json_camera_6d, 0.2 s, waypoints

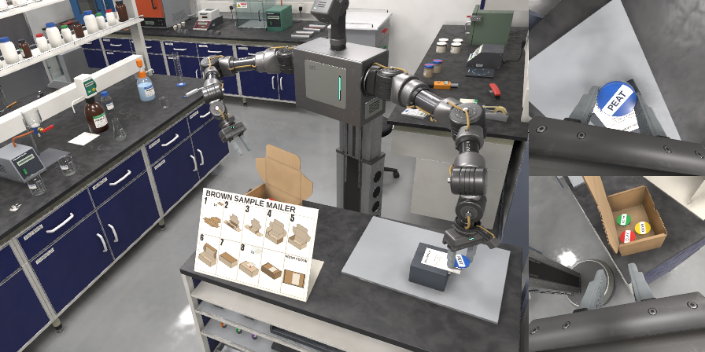R -86 -111 1887, 54 84 -7, -73 42 -54, 36. L 587 256 1315, 9 84 53, -95 23 -20, 55. Base. Camera 1995, -9 -84 -54
{"right": {"position": [-0.086, -0.111, 1.887], "rotation": [0.419, -0.346, -0.840, -0.729, 0.424, -0.538], "gripper": 0.036}, "left": {"position": [0.587, 0.256, 1.315], "rotation": [0.290, 0.491, -0.822, -0.953, 0.231, -0.198], "gripper": 0.055}, "base": [0.000, 0.000, 0.000]}

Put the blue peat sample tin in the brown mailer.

{"right": {"position": [-0.087, -0.110, 1.887], "rotation": [0.419, -0.345, -0.840, -0.729, 0.424, -0.538], "gripper": 0.036}, "left": {"position": [0.546, 0.246, 1.334], "rotation": [0.184, 0.520, -0.834, -0.979, 0.172, -0.109], "gripper": 0.051}, "base": [0.000, 0.000, 0.000]}
